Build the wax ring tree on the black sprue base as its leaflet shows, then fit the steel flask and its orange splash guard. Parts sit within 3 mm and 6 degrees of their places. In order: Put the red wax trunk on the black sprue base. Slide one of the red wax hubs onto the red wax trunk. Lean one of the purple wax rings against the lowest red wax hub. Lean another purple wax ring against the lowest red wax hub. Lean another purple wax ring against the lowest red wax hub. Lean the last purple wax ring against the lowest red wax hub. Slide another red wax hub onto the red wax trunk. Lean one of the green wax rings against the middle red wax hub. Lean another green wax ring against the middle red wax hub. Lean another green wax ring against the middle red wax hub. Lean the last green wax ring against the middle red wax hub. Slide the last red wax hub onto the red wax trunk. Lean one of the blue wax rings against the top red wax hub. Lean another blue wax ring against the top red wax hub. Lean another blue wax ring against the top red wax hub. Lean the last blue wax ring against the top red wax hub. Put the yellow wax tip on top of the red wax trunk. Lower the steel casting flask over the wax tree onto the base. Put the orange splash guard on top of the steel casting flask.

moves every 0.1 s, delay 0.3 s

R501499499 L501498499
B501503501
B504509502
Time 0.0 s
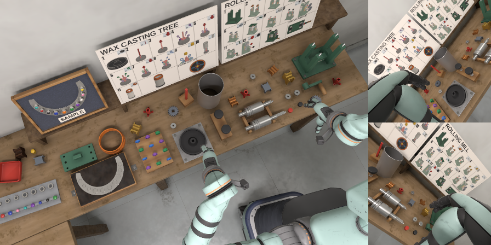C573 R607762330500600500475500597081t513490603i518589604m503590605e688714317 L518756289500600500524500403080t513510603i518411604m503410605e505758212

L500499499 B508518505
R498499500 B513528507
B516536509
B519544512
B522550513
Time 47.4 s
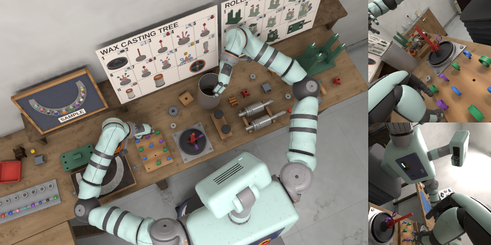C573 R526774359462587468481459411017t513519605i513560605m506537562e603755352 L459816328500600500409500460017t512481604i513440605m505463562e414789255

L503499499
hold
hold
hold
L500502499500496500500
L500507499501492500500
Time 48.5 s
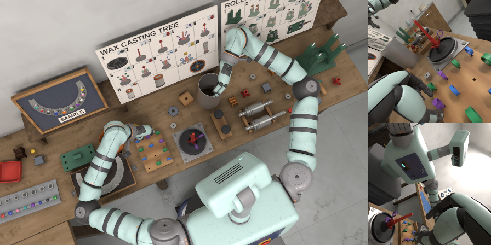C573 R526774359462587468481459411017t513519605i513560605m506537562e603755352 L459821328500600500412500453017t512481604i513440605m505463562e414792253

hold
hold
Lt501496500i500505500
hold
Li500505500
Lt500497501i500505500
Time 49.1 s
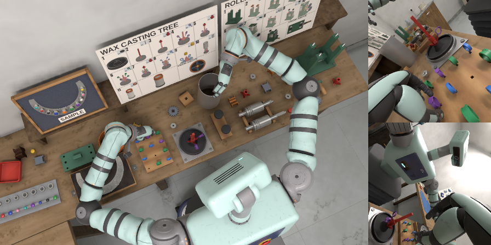C573 R526774359462587468481459411017t513519605i513560605m506537562e603755352 L459823328500600500412500453015t512480604i513441605m505463562e414793252

Li500505500
Lt500501500i500502500
Lt500498499i500502499m500500499
Lm500500498
L500494499t500495499i500504499
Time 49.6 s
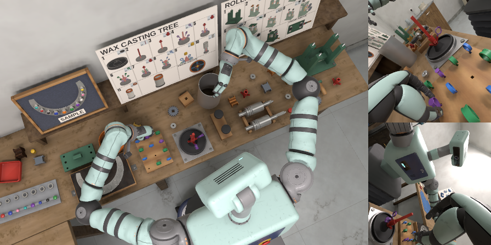C573 R526774359462587468481459411017t513519605i513560605m506537562e603755352 L459822328500600500412500453010t513478605i513446606m505463562e414793252

L501485499499498501500m500500498
L505478500497491504500
L511476502493482507500
L520475504490476509500
L528474506488473510500
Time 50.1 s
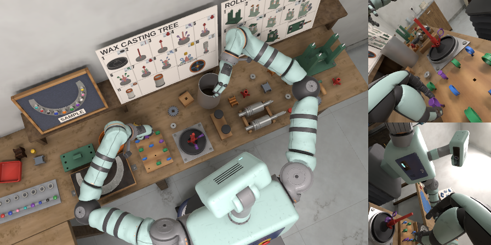C573 R526774359462587468481459411017t513519605i513560605m506537562e603755352 L460817328497600498415497448009t513477604i513447605m506463560e413788254

L535476508487472509500
L540479509486473507500
L542485511485473505500
L542492512485473504500
L540500512486473502500
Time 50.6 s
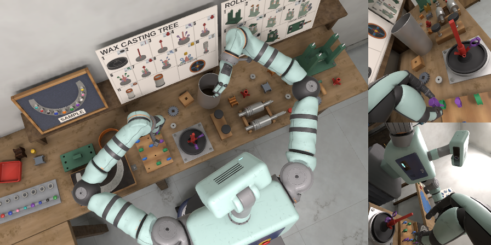C573 R526774359462587468481459411017t513519605i513560605m506537562e602755352 L475805331488595470451468419009t513477604i513447605m506463560e419769273

L537506511486473500500e534492532
L530511507485473499500e529498525
L523513503485473497500e521501517
L516513498489477497500e511505509
L509512493493486498500
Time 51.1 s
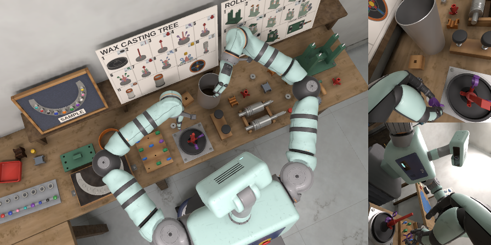C573 R527774359462587468481459411017t513519605i513560605m506537562e603755352 L497807337508581442496442419009t513477604i513447605m506463560e437759292

L503508491497493498500
L501503494
hold
hold
hold
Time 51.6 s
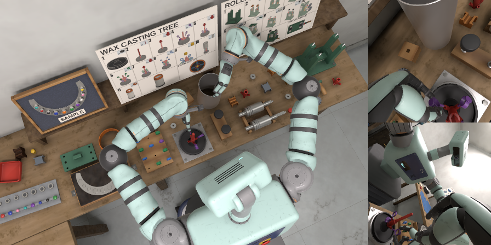C573 R527774359462587468481459411017t513519605i513560605m506537562e603755352 L502812335526572436513432428009t513477604i513447605m506463560e439761294

hold
L499498499
L498498499
hold
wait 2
L499502499491497501500
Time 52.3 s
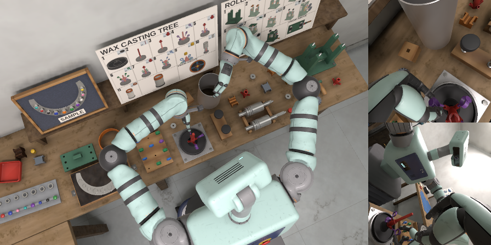C573 R527774359462587468481459411017t513519605i513560605m506537562e603755352 L502812335526573436513432428009t513477604i513447605m506463560e439761294

L499505500485494501500
L501505499489496500500
L502504496
L501504494498500500500
L501505495496500499500
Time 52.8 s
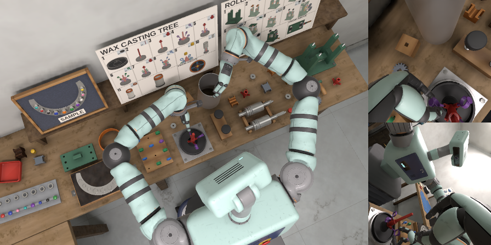C573 R527774359462587468481459411017t513519605i513560605m506537562e603755352 L502814335529562428517422440009t513477604i513447605m506463560e443761296

L501504497495500498500
L500502498495500498500
L500501498
hold
hold
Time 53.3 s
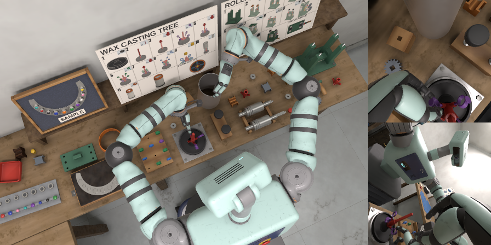C573 R527774359462587468481459411017t513519605i513560605m506537562e603755352 L502816333531556423515417446009t513477604i513447605m506463560e444764297

hold
hold
hold
hold
hold
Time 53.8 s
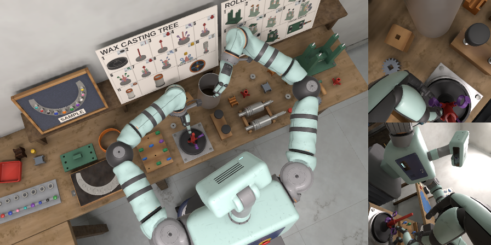C573 R527774359462587468481459411017t513519605i513560605m506537562e603755352 L502817333531556423515417446009t513477604i513447605m506463560e444764297

Lt500498500i500502500
Lt500499500i500501500
Lt500501500i500499500
Lt500502500i500498500
Lt500502500i500497500
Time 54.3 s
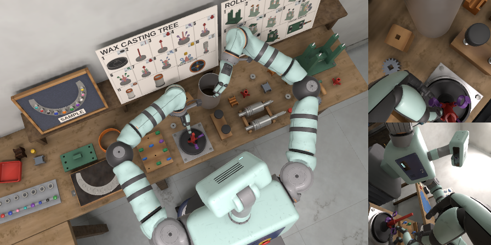C573 R527774359462587468481459411017t513519605i513560605m506537562e603755352 L502817333531556423515417446010t513477605i513447606m506463560e444764297

Lt500503500i500497500
Lt500503500i500495500m500500501
Lm500500502
hold
hold
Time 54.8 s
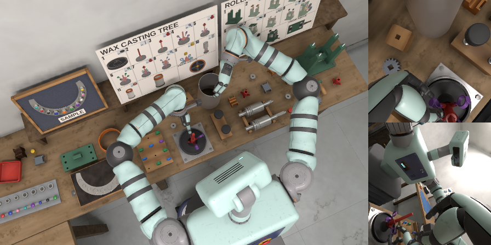C573 R527774359462587468481459411017t513519605i513560605m506537562e603755352 L502817333531556423515417446015t512480605i513443606m506463560e444764297

Lm500500501
hold
L499496502500501500500
L496491508501502500500
L492487510504508501500
L489486503509519503500
L485486495513526503500
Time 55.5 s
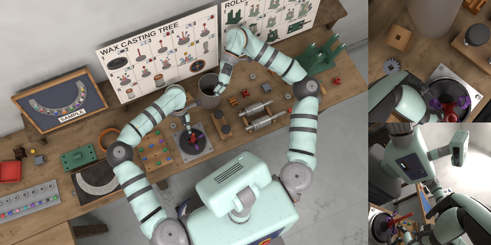C573 R527774359462587468481459411017t513519605i513560605m506537562e603755352 L502816334530555422514417446017t512482605i513440606m506463562e445763298

L482485489515528501500
L482485486515529500500
L484488485514529499500
L488491486513528497500e480515485
L490496487513528495500
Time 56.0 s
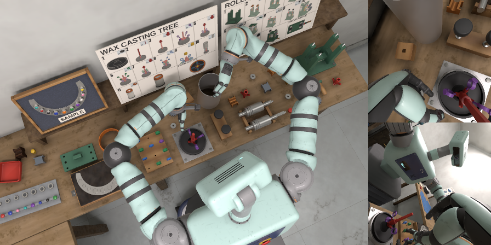C573 R527774359462587468481459411017t513519605i513560605m506537562e603755352 L494809334498572431490431428017t512482605i513440606m506463562e439760293

L489502487512528494500
L484507487511528493500
L480510488510528491500
L477513489510528490500
L478513490509527490500
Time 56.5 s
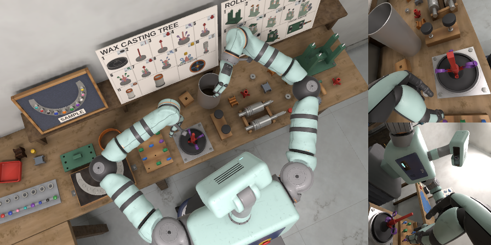C573 R527774359462587468481459411017t513519605i513560605m506537562e603755352 L486808328474588461446453430017t512482605i513440606m506463562e427772282

L484512492506523491500e492533477
L492510495504516493500
L497505498502508497500
L500500499500502500500
hold
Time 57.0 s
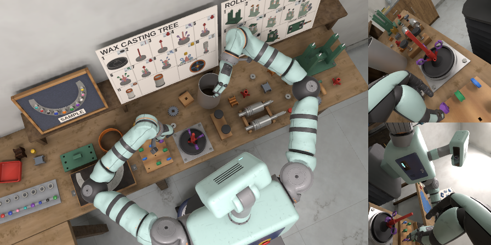C573 R526774359462587468481459411017t513519605i513560605m506537562e603755352 L476816324479597488412476459017t512482605i513440606m506463562e419789268

hold
hold
hold
L501498500
hold
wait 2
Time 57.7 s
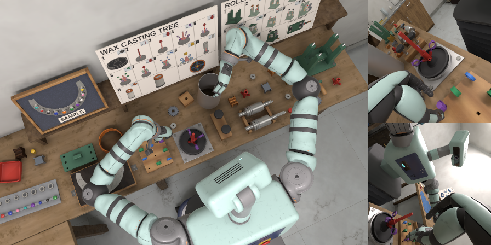C573 R526774359462587468481459411017t513519605i513560605m506537562e603755352 L475816324480597489410477462017t512482605i513440606m506463562e419789268

Le498493500
Le494477499
Le492465498
Le493461498
Le496462499
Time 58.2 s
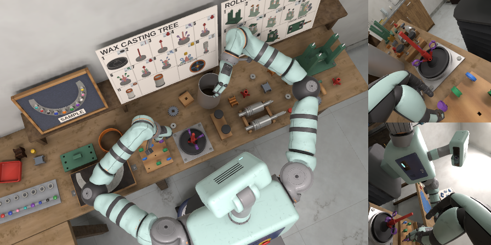C573 R526774359462587468481459411017t513519605i513560605m506537562e603755352 L475816324479597489410477462017t512482605i513440606m506463562e418784268

Le499463500
Le502464501
L501498499e503465500
Le506470503
L500498499
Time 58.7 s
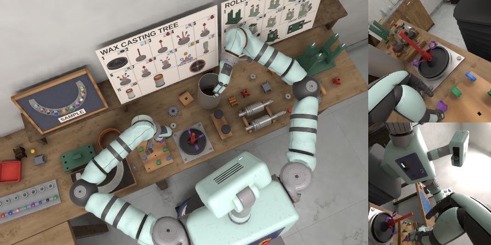C573 R526774359462587468481459411017t513519605i513560605m506537562e603755352 L475816324479597489410477462017t512482605i513440606m506463562e416763267

Le502495502
hold
hold
hold
L500503498501500499500
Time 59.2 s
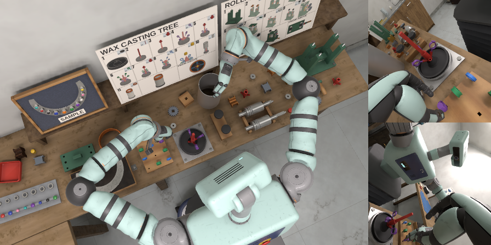C573 R526774359462587468481459411017t513519605i513560605m506537562e603756353 L475816324479597489410477462017t512482605i513440606m506463562e418754267

L499508497503500498500
L498510497
L498510497
L499508498
L499506499
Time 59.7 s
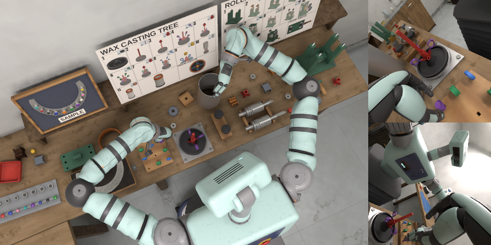C573 R526774359462587468481459411017t513519605i513560605m506537562e603756353 L475820324481598492410480461017t512482605i513440606m506463562e416756265

hold
hold
hold
L501499499t500494500i500507500
hold
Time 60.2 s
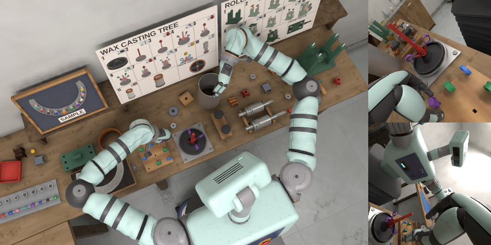C573 R526774359462587468481459411017t513519605i513560605m506537562e603756353 L474823324481598492410480461017t512482605i513440606m506463562e416758265

Lt500494500i500507500
Lt500495500i500507500
Lt500499499i500504499
Lt501498499i501504498m500500499
L500493498m500500498
L500484498501500498500
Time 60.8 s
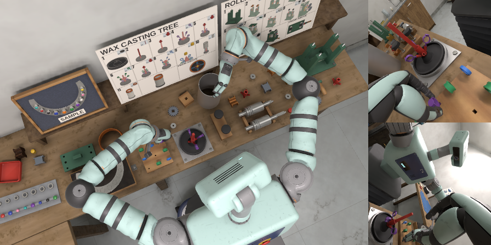C573 R526774359462587468481459411017t513519605i513560605m506537562e603756353 L474823324481598492410480462009t512477605i513448606m506463562e416758265

L504477497505502491500m500500498
L510475493511504482500
L518478489514506475500
L525482487514506473500
L529488489514506472500
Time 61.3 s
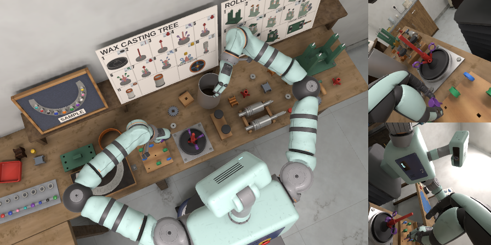C573 R527774359462587468481459411017t513519605i513560605m506537562e603756353 L477815323495600501407495463009t513477605i513448605m506463560e413758259

L530496492514507471500
L525504496511505476500e499544493
L517509500507502484500e503535500
L511508501503501492500
L506504500501501497500
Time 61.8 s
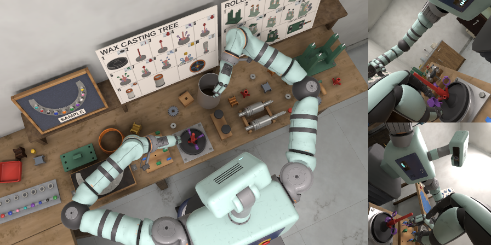C573 R526774359462587468481459411017t513519605i513560605m506537562e603755352 L493810319543587522414547479009t513477605i513448605m506463559e410775249

hold
hold
hold
L502499500499500504500
L504500501499500508500
L506501501499500506500
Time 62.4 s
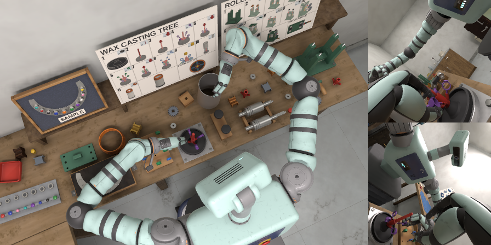C573 R526774359462587468481459411017t513519605i513560605m506537562e603755352 L495812320550583524418554482009t513477605i513448605m506463559e410781249

L506502501
L504504501501500499500
L503505500502500496500
L502503500502500494500
L501502500502500495500
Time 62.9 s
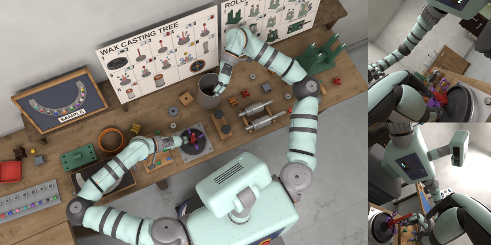C573 R526774359462587468481459411017t513519605i513560605m506537562e603755352 L497814320543587523414548481009t513477605i513448605m506463559e411778253

L501500499501500497500
hold
L501499499
hold
hold
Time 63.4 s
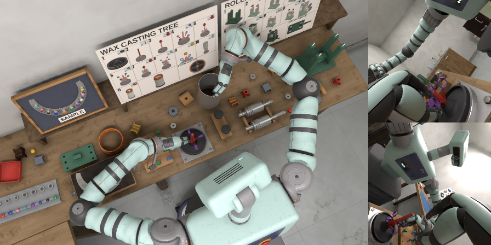C573 R526774359462587468481459411017t513519605i513560605m506537562e603755352 L498816321550583525418555482009t513477605i513448605m506463559e411784252

hold
hold
Rt500499500i500501500 Lt500498500i500501500
Lt500501500i500501500
Li500499500
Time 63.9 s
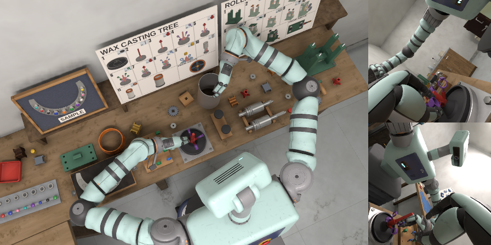C573 R526774359462587468481459411017t513519605i513560605m506537562e603755352 L498816321550583525418555482009t513477605i513448605m506463559e411784252

Lt500502500i500498500
Lt500502500i500497500
Lt500503500i500497500
Li500495500m500500501
Lm500500502
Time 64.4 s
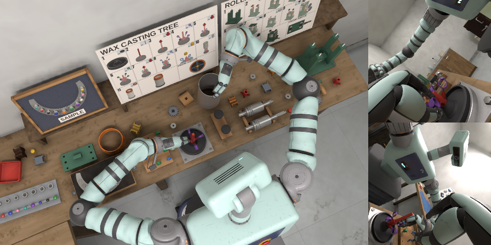C573 R526774359462587468481459411018t513518605i513561606m506537562e603755352 L498816321550583525418555482012t513479605i513446605m506463559e411784252

Li500497500
Lm500500502
R505503499501494498500 L498493497
R512510498503484494500 L492483494499498500500
R518515494504476490500 L484472489498494500500
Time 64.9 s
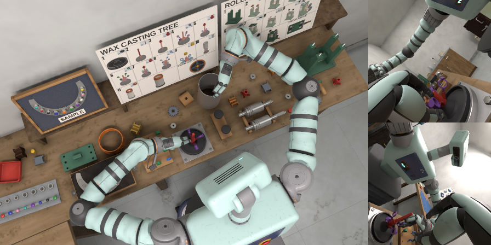C573 R526774359462587468481459411018t513518605i513561606m506537562e603755352 L498816321550583525418555482017t513482605i513441605m506463561e411784252

R524517487505472488500 L476461483496489500500
R528518483507471488500 L470454477495486499500e492466452
R531517482508470488500e491473494 L467451472494485499500e498469443
R528514486508474490500e491469492 L471458473494487499500e503472449
R520509493506481493500e490475493 L480470480496491499500i499499500e506475462
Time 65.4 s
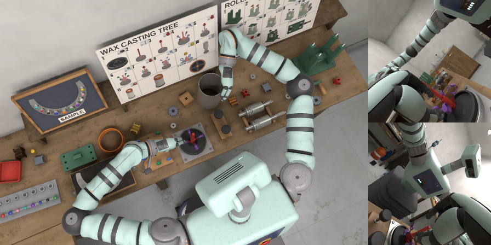C573 R536782356488593465510466407018t513518605i513561606m506537562e596750352 L489802315547584527421554470017t513482605i513441605m506463562e408770236

R514507499504485495500e488481494 L485479487497493499500e507481473
R512506501504486496500e489482493 L487481489498494499500e507489476
R512506500505487496500e490483493 L487480487498495499500e506499478
R514507505507483496500e487482492 L486476484497494499500e502517478
R518510513510476495500e484482491 L481471480497492498500
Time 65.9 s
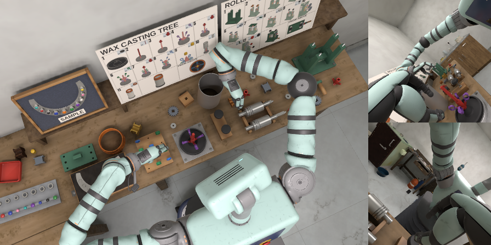C573 R548788353512596475542472414018t513518605i513561606m506537562e592738348 L476784304542586530430551451018t513482605i512440605m506463562e411756214

R518514520512472495500 L480473481498492498500
R516516525513470496500 L485479486498493499500
R515519525514470497500 L492486492498495500500
R515522522514470499500 L498493497
R514525517514470500500 L501497499
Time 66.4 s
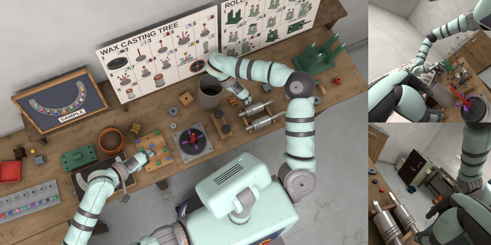C573 R557795360526597499572481433019t513518605i513561606m506537562e587730345 L467772296540586531439551440018t513482605i512440605m506463562e413767203

R513527511514470502500
R511528506513470503500
R509527503513470504500
R507524503511473506500
R505519504509477506500
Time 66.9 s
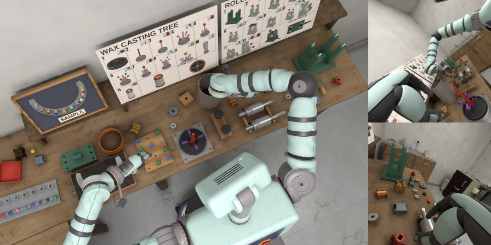C573 R564808372515592537598492480019t513518605i513561606m506537562e594734346 L465770295539587531440550437018t513482605i512440605m506463562e413768203

R503513504506485504500
R501504501502494502500
hold
hold
R501499500
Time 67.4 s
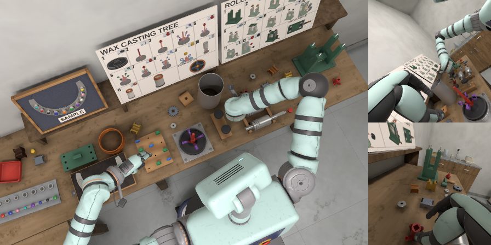C573 R565819374490585552598500519019t513518605i513561606m506537562e602737347 L465770295539587531440550437018t513482605i512440605m506463562e413768203

hold
hold
L503498499
hold
hold
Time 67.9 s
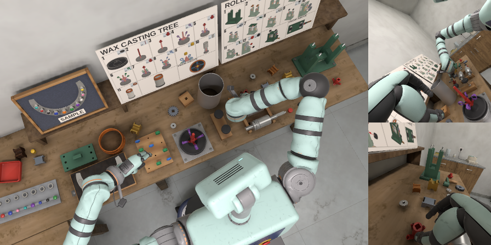C573 R565819375490585552598500519019t513518605i513561606m506537562e602737347 L465770295539587531440550437018t513482605i512440605m506463562e413768203

L501499499
R502502501
R502506503500500499500
R501508504
R500508505
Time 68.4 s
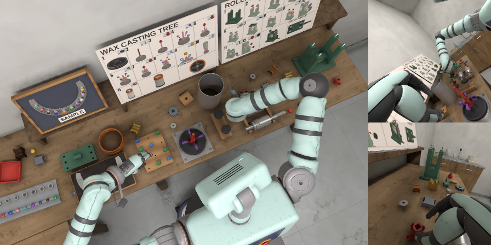C573 R565820375490585552598500519019t513518605i513561606m506537562e602738347 L466770295539587531440550437018t513482605i512440605m506463562e413767203

R500507505
R500505503e500510504
R500502501e500506502
Re500502501
hold
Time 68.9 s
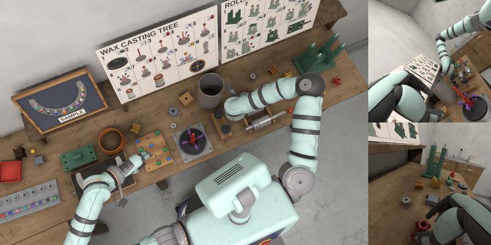C573 R565824377491585552598499519019t513518605i513561606m506537562e601742349 L466770295539587531440550437018t513482605i512440605m506463562e413767203

hold
R500498500500501501500
R499499499
R500499499
hold
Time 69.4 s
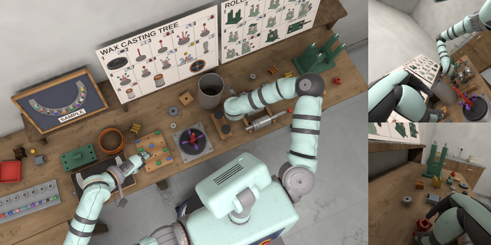C573 R564824378490585552598500519019t513518605i513561606m506537562e601742349 L466770295539587531440550437018t513482605i512440605m506463562e413767203

hold
Rt500505500i500497500
Rt500507500i500495500
Ri500495500
Rt500506500i500495500
Rt500506500i500495500
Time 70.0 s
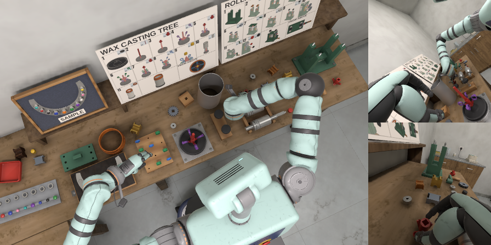C573 R564825378490585552598500518014t513522605i513559606m506537562e600742349 L466770295539587531440550437018t513482605i512440605m506463562e413767203

Rt500506500i500494500
Rt500503499i500497499
Rt500506498i501494498m500500498
R501497499500499500500m500500497
R499489498500497500500t500508498i501493498
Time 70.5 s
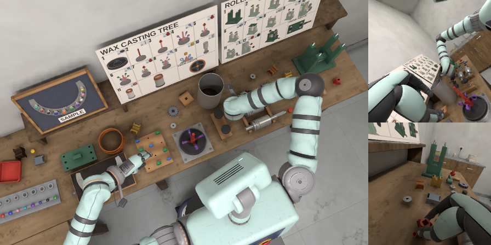C573 R564824378490585552598500518006t513527605i513554606m506537562e600742349 L466770295539587531440550437018t513482605i512440605m506463562e413767203

R497478496500494500500m500500497
R489469487500490500500
R479463478500488500500
R470461471500488500500m500500498
R464462466500488500500
